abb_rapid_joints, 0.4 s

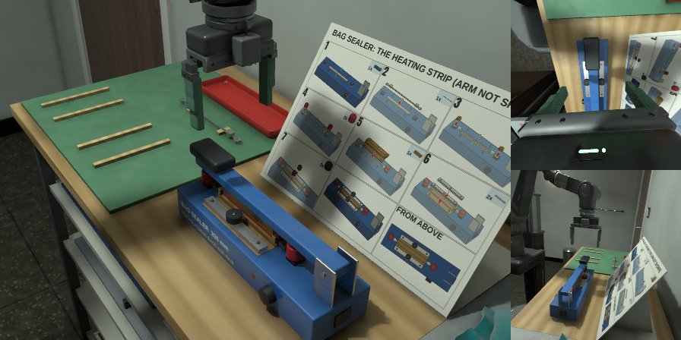R joints -81 37 68 -2 74 75, 218 540 219, 3 0 -100, -12 99 0, 110. Torso joints 472. Base. Camera 816 198 571, -70 45 -55, 53 85 1
MoveAbsJ [-80.9,37.2,68.1,-1.6,74.3,74.6], vmax, fine, tool0;
g_MoveTo 110.0;
Set_torso [472.1];
Set_base [0.0,0.0,0.0];

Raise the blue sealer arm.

MoveAbsJ [-88.0,36.2,76.7,-15.0,66.1,87.9], vmax, fine, tool0;
g_MoveTo 70.0;
Set_base [0.2,0.1,0.0];
